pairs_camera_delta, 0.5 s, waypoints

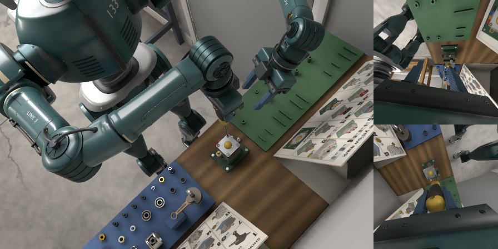R 85 -32 723, 20 40 89, -55 -71 44, 33. L 174 -77 809, -38 55 74, 34 83 -45, 60. Base. Camera 888, -20 -40 -89

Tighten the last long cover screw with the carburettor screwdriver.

R: position x=+1 y=+3 z=+0 rotation rx=+13.0 ry=+25.1 rz=+56.9 grip=-33 | L: position x=+0 y=+0 z=+0 | base forward=+0 left=+0 turn_left=+0.0
